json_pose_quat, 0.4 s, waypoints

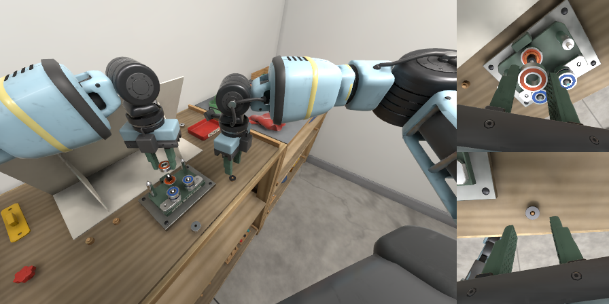R 513 -151 942, 0 0 -100, 66 -75 0, 42. L 541 30 980, 0 0 -100, -32 -95 0, 34. Base. Camera 204 -28 1286, 71 -25 -66, -33 -94 0
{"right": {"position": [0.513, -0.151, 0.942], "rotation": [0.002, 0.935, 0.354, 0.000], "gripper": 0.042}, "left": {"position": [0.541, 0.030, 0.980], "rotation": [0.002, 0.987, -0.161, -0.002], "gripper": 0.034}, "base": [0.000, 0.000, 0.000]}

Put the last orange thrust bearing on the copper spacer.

{"right": {"position": [0.512, -0.152, 0.934], "rotation": [0.003, 0.935, 0.354, 0.000]}, "left": {"position": [0.543, 0.031, 0.973], "rotation": [0.000, 0.987, -0.161, 0.001], "gripper": 0.000}}
